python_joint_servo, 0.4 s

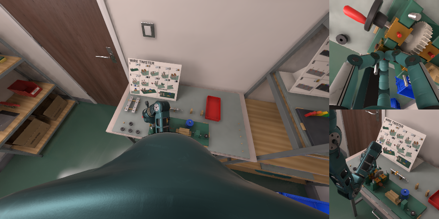R joints -7 5 117 40 -106 121, 388 107 113, 0 0 -100, -12 -99 0, 2, tips 0 -8 152, 8 5 152, -8 5 152. Torso joints 739. Base. Camera 97 5 816, 50 3 -87, 7 -100 0
arm.servo_j([-0.124, 0.079, 2.048, 0.703, -1.849, 2.116])
arm.gripper.move(0.002)
arm.move_thumb(0.000, -0.008, 0.152)
arm.move_index(0.008, 0.005, 0.152)
arm.move_middle(-0.008, 0.005, 0.152)
torso.move(0.739)
base.move(0.000, 0.000, 0.000)

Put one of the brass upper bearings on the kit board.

arm.servo_j([-0.121, 0.085, 2.063, 0.708, -1.866, 2.126])
arm.gripper.move(0.000)
arm.move_thumb(0.000, 0.004, 0.145)
arm.move_index(-0.007, -0.004, 0.142)
arm.move_middle(0.007, -0.004, 0.142)
